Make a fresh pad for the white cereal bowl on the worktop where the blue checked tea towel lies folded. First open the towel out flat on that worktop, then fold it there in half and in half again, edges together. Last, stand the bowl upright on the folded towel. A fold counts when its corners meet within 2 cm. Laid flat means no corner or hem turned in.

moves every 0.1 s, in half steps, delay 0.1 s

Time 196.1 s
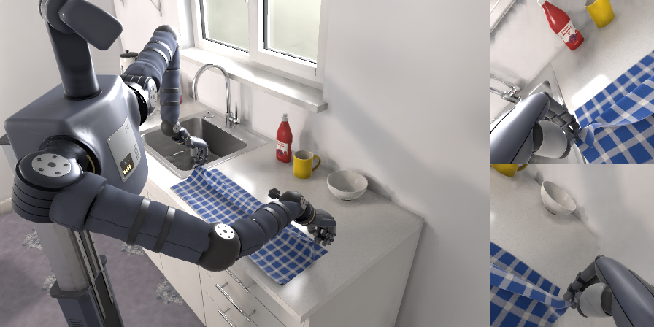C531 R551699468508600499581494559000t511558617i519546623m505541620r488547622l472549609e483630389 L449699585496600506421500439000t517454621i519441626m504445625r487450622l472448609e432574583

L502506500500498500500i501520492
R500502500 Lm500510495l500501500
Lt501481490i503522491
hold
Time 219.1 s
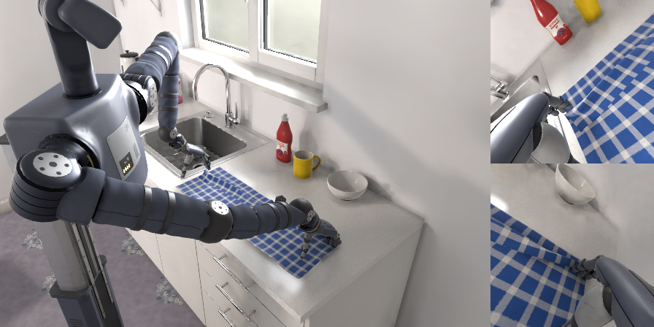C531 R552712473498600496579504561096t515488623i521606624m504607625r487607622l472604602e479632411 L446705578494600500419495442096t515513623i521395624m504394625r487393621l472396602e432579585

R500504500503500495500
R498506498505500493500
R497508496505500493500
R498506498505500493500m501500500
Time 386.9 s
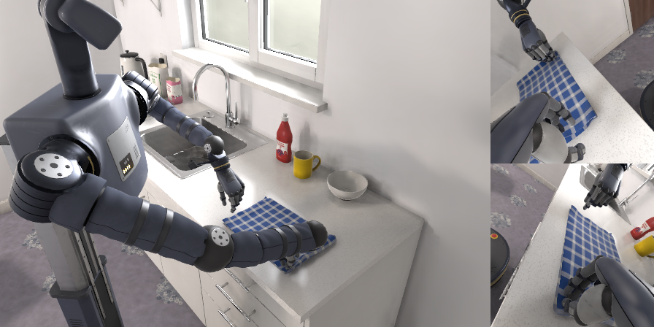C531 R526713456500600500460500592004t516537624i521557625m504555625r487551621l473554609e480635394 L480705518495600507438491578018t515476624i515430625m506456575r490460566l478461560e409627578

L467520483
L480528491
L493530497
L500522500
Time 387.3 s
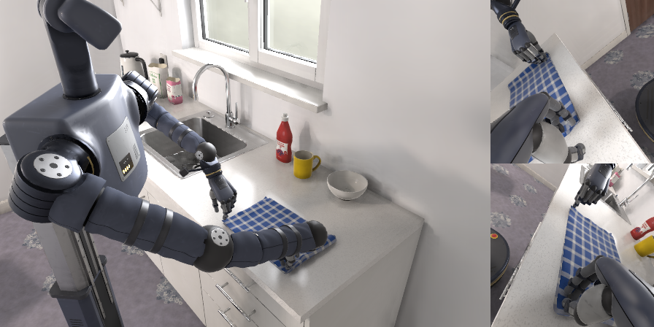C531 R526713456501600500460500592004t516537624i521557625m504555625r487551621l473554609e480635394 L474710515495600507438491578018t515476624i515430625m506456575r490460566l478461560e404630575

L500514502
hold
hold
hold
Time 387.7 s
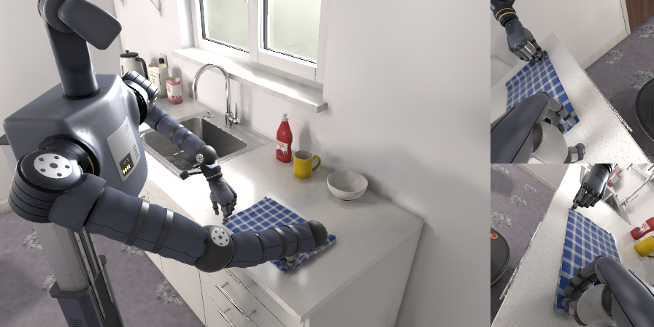C531 R526713456501600500460500592004t516537624i521557625m504555625r487551621l473554609e480635394 L474712515495600507438492578018t515476624i515430625m506456575r490460566l478461560e404632574

R500490500 L500494502498500500500
R500478500t499490502i500509502m500510502r499510502l498509502 L498482502498500498500i500500501
R500460502t499475502i500523502m500521502r499528503l497522503 L496470503495500497500
R500446500t500466500i500528501m500532500r499539500l499534500 L495466505493500495500
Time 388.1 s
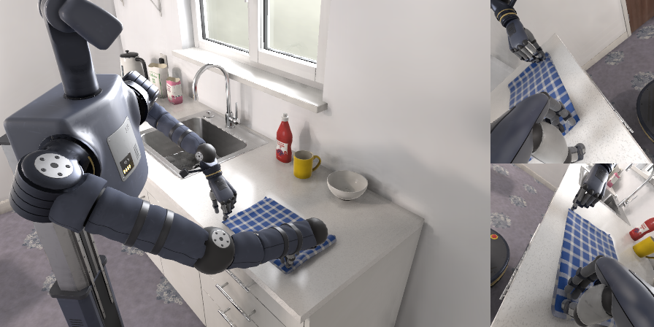C531 R526710457500600500460500592014t515532625i521562626m504560627r487556623l471558610e480635392 L474710515496600505438493578018t515476624i515430626m506456575r490460566l478461560e403630575

R499436496t500472499i500527499m500524499r501529499l501530497e513470464 L500470512491500493500
R501432490500504500500i500517498m500515498l502516497e514466458 L507476519489500492500
R504432485500506502500m500510498r501508498l502510496 L518480528486500490500
R505434481500504502500m500506499r500505499 L530480536486500490500e519452519
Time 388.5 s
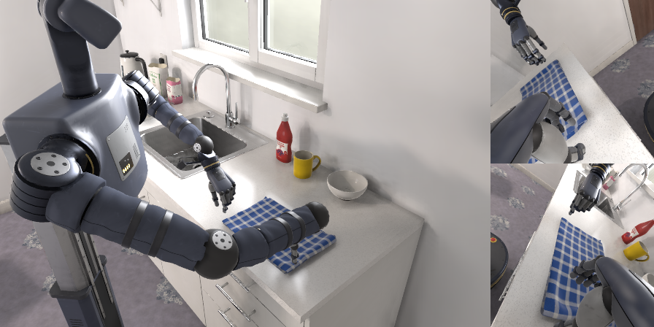C531 R527695455501600500462501592075t515501625i521592626m504589626r487590623l471591609e483629384 L475703518502600497438503578018t515476624i515430626m506456575r490460566l478461560e403620579

R507434477500504500500 L539482545488500490500e492490501
R506436475500506500500r500501500l500501500 L543484548488500490500e465534483
R506434473l500499501 L544486550486500490500e466552475
R506434471500504502500l500499500 L546488550486500490500
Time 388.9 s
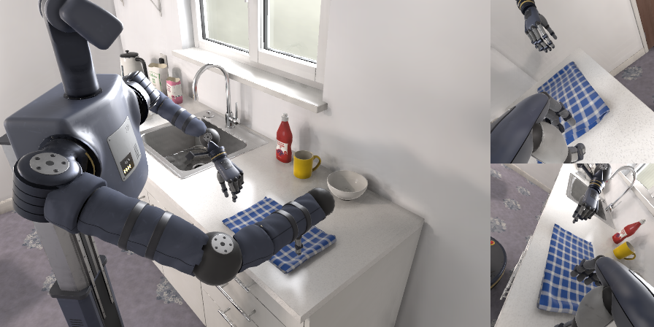C531 R528681450501600500465501594079t515499624i521594625m504594625r487595622l472596607e484623375 L484700528510599488439515577018t515476624i515430626m506456575r490460566l478461560e402618580

R508438471500506502500l501500500 L545494548486500490500
R506442473500506500500l500501500 L545500548486500488500
R505438477500504500500 L543504546486498488500
R505434477500504500500e502464475 L539506543486496488500
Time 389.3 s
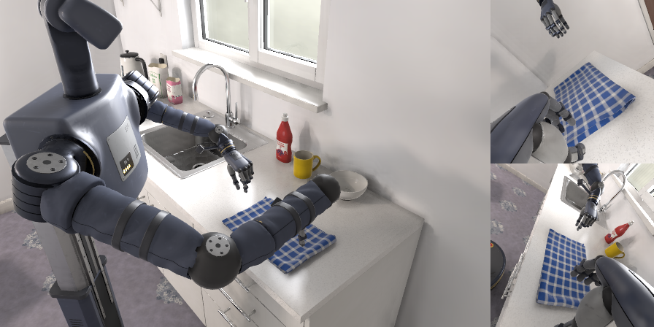C531 R530667444501600500469500595079t515499624i521594625m504594625r487595622l472595607e484617368 L494698539518596477440529575018t515476624i515430626m506456575r490460566l478461560e400629575

R504434475500506500500e500462476 L539510543486496488500
R502434473500506502500e499466476 L541512543486496488500
R504434473500506502500 L543514542488498490500
R506434473 L543516542488498490500
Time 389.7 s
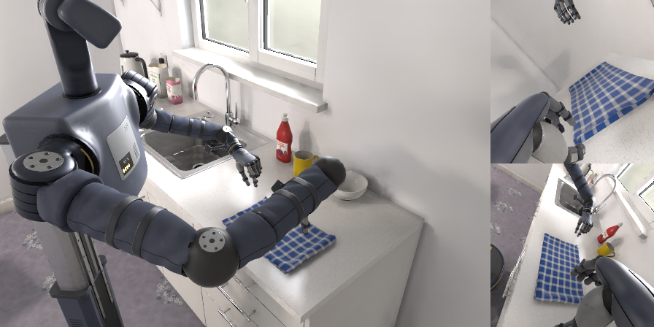C531 R530652439500600500473500596079t515499624i521594625m504594625r487595622l472595607e484609362 L503700548528590468442543569018t515476624i515430626m506456575r490460566l478461560e405639570

R505442477500504500500 L538514537488496490500
R502456484500504500500 L529514530491496491500
R500470486 L517510522495498495500
R501482490500502500500 L510506513498500498500
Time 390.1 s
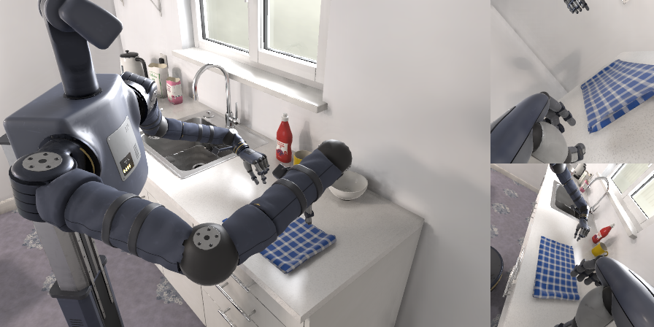C531 R531640434500600500476500597079t515499624i521594625m504594625r487595622l472595607e484604358 L511703555535585461444552564018t515476624i515430626m506456575r490460566l478461560e414647566

R501494494 L505502507498500498500
hold
R500500500 L500500500
hold
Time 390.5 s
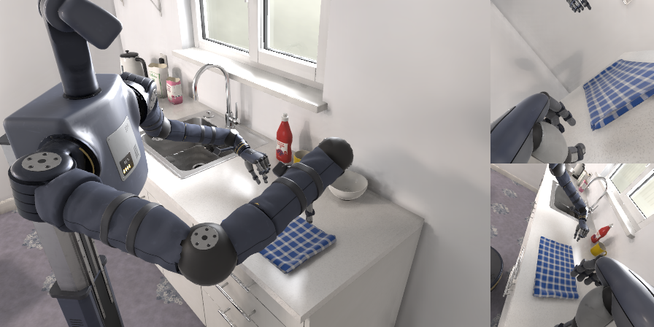C531 R532639433500600500477500597079t515499624i521594625m504594625r487595622l472595607e484603358 L512704557536584460444554563018t515476624i515430626m506456575r490460566l478461560e417648565

hold
hold
L502500500505500503500
L502498498509500509500
L502496498514502512500e498472525
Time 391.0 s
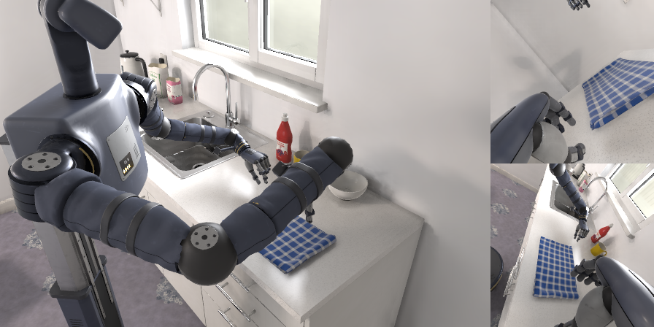C531 R531639433500600500477500597079t515499624i521594625m504594625r487595622l472595607e484603358 L512704557534586462443551565018t515476624i515430626m506456575r490460566l478461560e417648565

L501498496518502516500e502464530
L503498495523502517500
L503498495523502519500
L504500497523502521500
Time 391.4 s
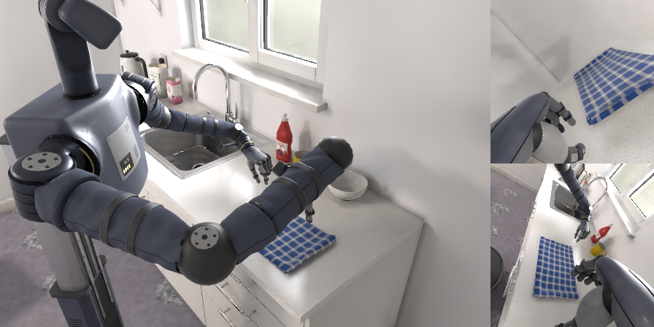C531 R531639433500600500477500597079t515499624i521594625m504594625r487595622l472595607e484603358 L512704556522594475439534572018t515476624i515430626m506456575r490460566l478461560e417640571

L504500497525502521500
L504498497525502521500
L503500495525502521500
L505500493525502521500
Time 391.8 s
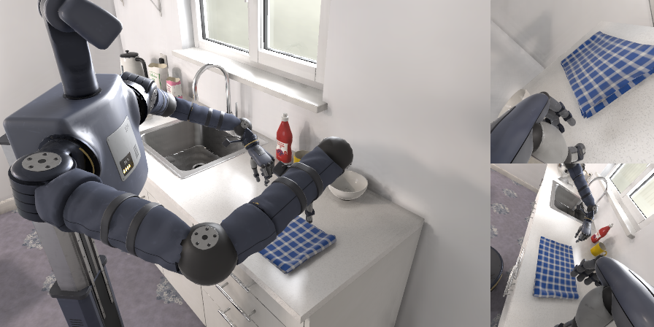C531 R531639433500600500477500597079t515499624i521594625m504594625r487595622l472595607e484603358 L512704556506600493437509577018t515476624i515430626m506456575r490460566l478461560e423631577

L505500491525502521500
L505502491525502519500
L505502493525502519500
L505500495521500517500
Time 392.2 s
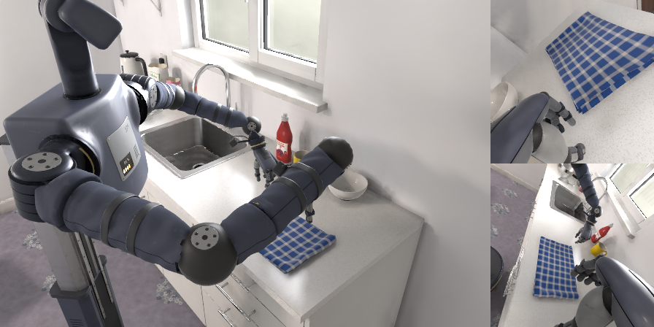C531 R531639433500600500477500597079t515499624i521594625m504594625r487595622l472595607e484603358 L513705556490599512438484577018t515476624i515430626m506456575r490460566l478461560e431624579

L505500495516500512500
L504502497511500508500
L502500500507500505500
hold
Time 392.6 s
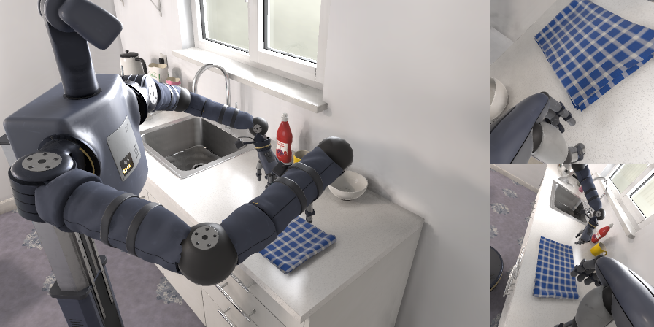C531 R531639433500600500477500597079t515499624i521594625m504594625r487595622l472595607e484603358 L514705555482596523440470575018t515476624i515430626m506456575r490460566l478461560e437626578

L498500498502500502500
hold
hold
L501500496495500497500
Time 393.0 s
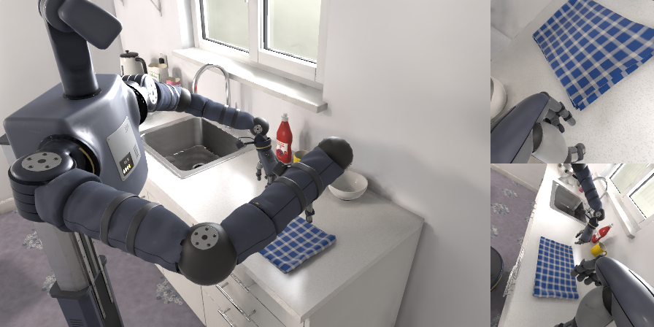C531 R531639433500600500477500597079t515499624i521594625m504594625r487595622l472595607e484603358 L513705555480595524441469574018t515476624i515430626m506456575r490460566l478461560e437626577

L503498492491500493500
L504498489484502488500
L508500485480502485500
L507500481477500483500
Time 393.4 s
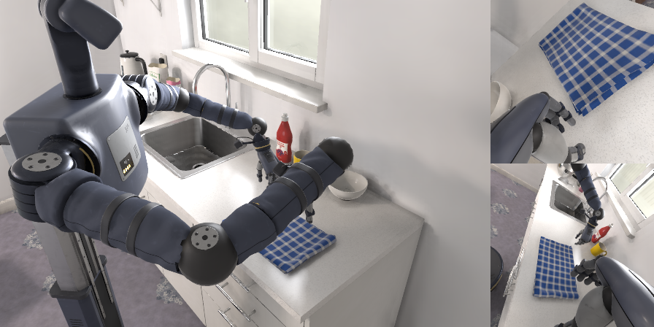C531 R531639433500600500477500597079t515499624i521594625m504594625r487595622l472595607e484603358 L515705553487598516440480577018t515476624i515430626m506456575r490460566l478461560e436626578

L507500479475500479500
L507500481475500479500
L503500481475500479500
L501500480473500480500
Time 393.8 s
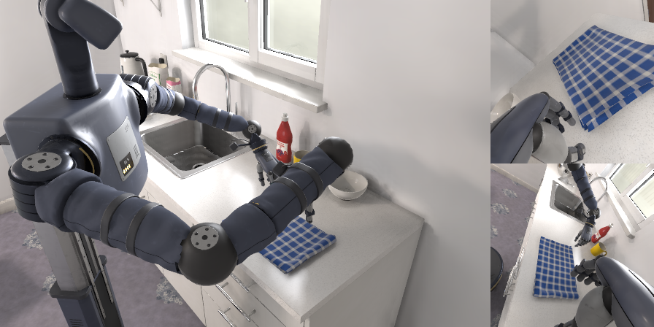C531 R531639433500600500477500597079t515499624i521594625m504594625r487595622l472595607e484603358 L517705548502600497438503579018t515476624i515430626m506456575r490460566l478461560e431629577

L501502482475498481500
L501506482475500481500
L500510484475500479500e478546471
L500516486477500481500
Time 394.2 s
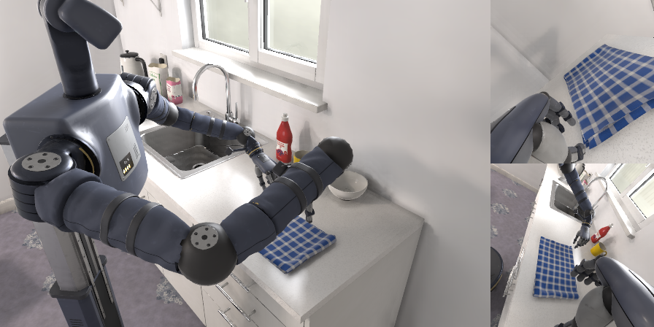C531 R531639433500600500477500597079t515499624i521594625m504594625r487595622l472595607e484603358 L518705543517596478441528575018t515476624i515430626m506456575r490460566l478461560e424638573

L503520490482500486500
L503522493491500493500
L499522496498500498500
L500518498
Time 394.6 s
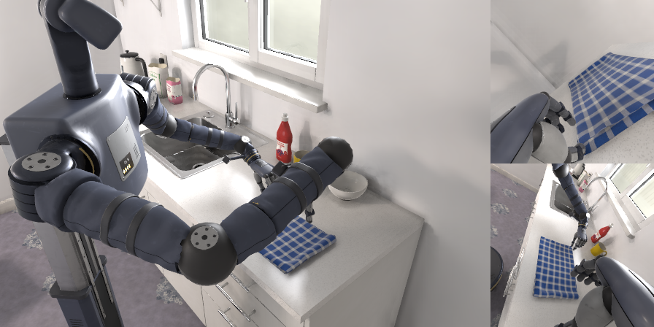C531 R531639433500600500477500597079t515499624i521594625m504594625r487595622l472595607e484603358 L518710541526591468443541572018t515476624i515430626m506456575r490460566l478461560e423647566

L500510500
L498508500
hold
Lt500504501
hold
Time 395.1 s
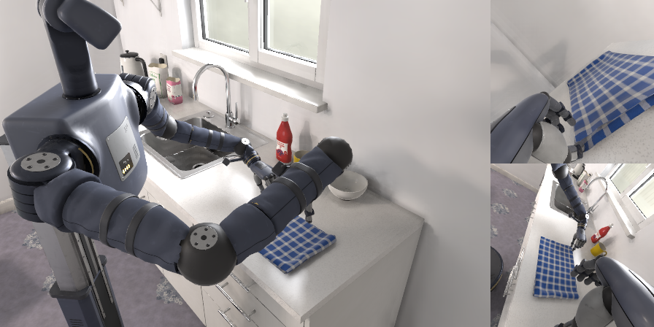C531 R531639433501600500477500597079t515499624i521594625m504594625r487595622l472595607e484603358 L518711541526591468443541572015t515474624i515430626m506456575r490460566l478461560e423648565

Lt501505501
hold
Lt501506502
L502506498
L506506497t500507502
L506508497t500507501
L506508497t499507501
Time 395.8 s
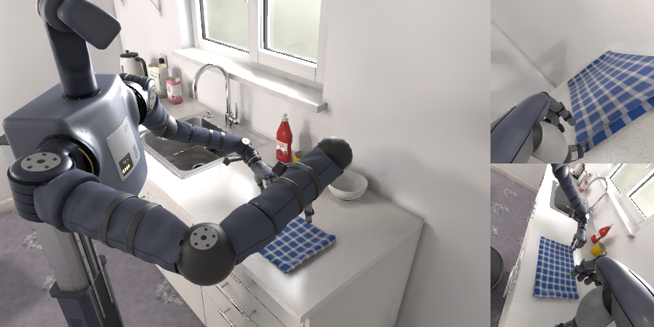C531 R531639433501600500477500597079t515499624i521594625m504594625r487595622l472595607e484603358 L519711541526591468443541572017t516475625i515430626m506456575r490460566l478461560e424648565

L506510497
L506510497
Lt498507500
hold
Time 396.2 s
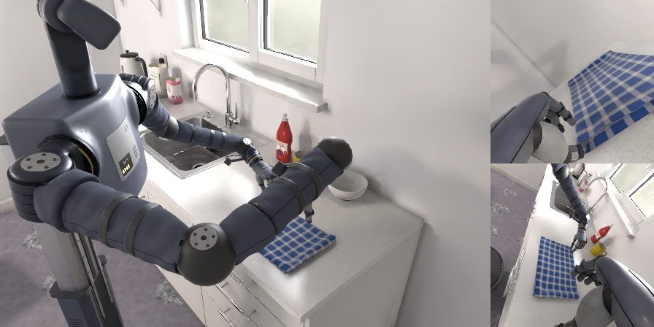C531 R531639433501600500477500597079t515499624i521594625m504594625r487595622l472595607e484603358 L520711540526591468443541572018t516476625i515430626m506456575r490460566l478461560e425648565

hold
L500510500t498507501
hold
L502510500t497506501
L504510499
L504510499t497506501
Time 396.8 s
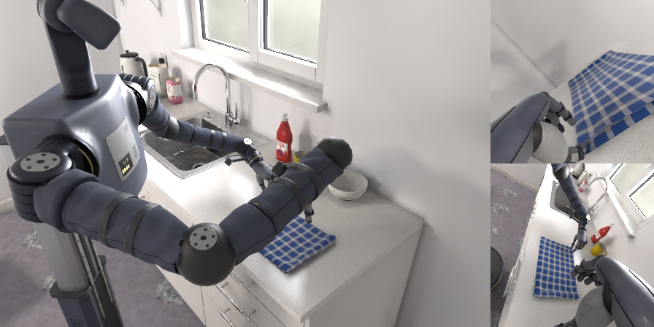C531 R531639433501600500477500597079t515499624i521594625m504594625r487595622l472595607e484603358 L521711540526591468443541572019t516477624i515430626m506456575r490460566l478461560e425648565

Lt497506501
L502510500
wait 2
L500504500
L500496500
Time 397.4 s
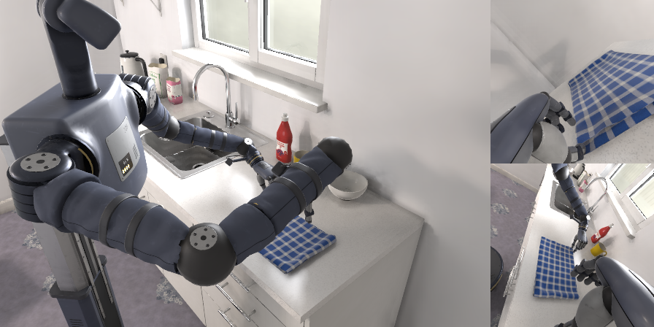C531 R531639433501600500477500597079t515499624i521594625m504594625r487595622l472595607e484603358 L521711540525591468443541572019t515477624i515430626m506456575r490460566l478461560e426648565

L499484504
L495472509
L488472518497498496500t501497499
L482480529493498495500t502495499
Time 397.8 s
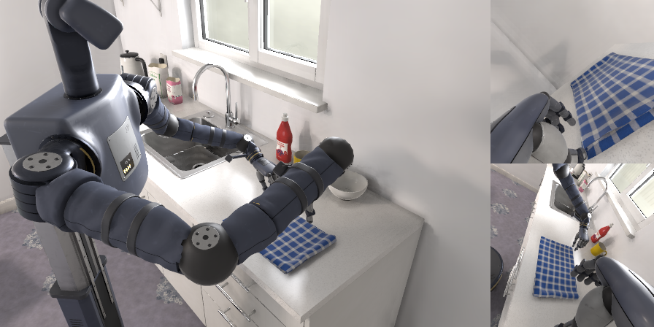C531 R532639433500600500477500597079t515499624i521594625m504594625r487595622l472595607e484603358 L521706541526591468443541571024t513482625i515430626m506456575r490460566l478461560e424647566

L477488536491498495500
L477494540491496493500t501497500
L480496541493496493500
L479498539493496495500e486498502
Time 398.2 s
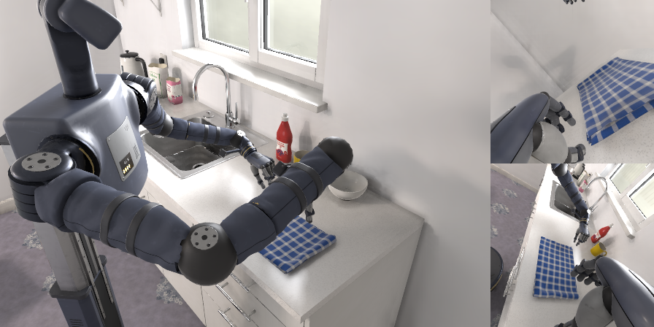C531 R531639433500600500477500597079t515499624i521594625m504594625r487595622l472595607e484603358 L516704549531588463444548567019t515477624i515430626m506456575r490460566l478461560e419646567

L483498533493496495500e490496503
L485498524495498497500e494500499
L490500516498500498500e498502498
L493502509498500498500e500500498
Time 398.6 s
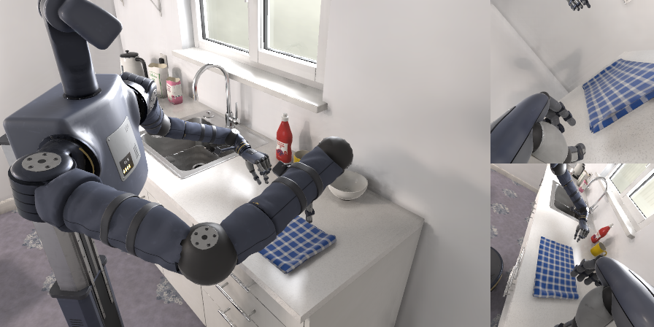C531 R531639433500600500477500597079t515499624i521594625m504594625r487595622l472595607e484603358 L512703556535585461444553564018t515476625i515430626m506456575r490460566l478461560e417646567

L499500506
hold
hold
hold
R500504502500504500500t500492500i500508500m500509500r500508500l500507497 L499500496
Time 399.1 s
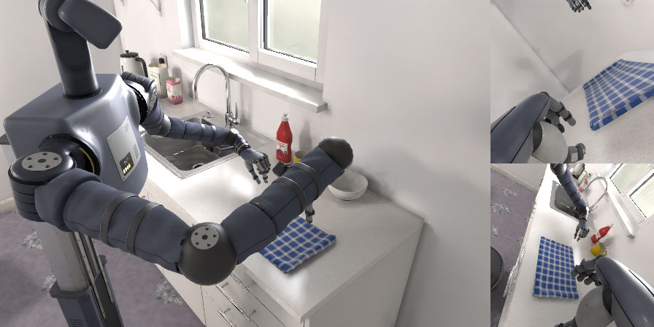C531 R531639433500600500477500597079t515499624i521594625m504594625r487595622l472595607e484602358 L512703557535585460444553564018t515476625i515430626m506456575r490460566l478461560e417646566

R501512508500510500500t500488499i500512499m500513500r500510500l500509495 L501500494502500502500
R502522516500518500500 L503500492
R501528522500524500500r500506500 L503500490
R502536526500528500500e497508496 L502500486502502502500
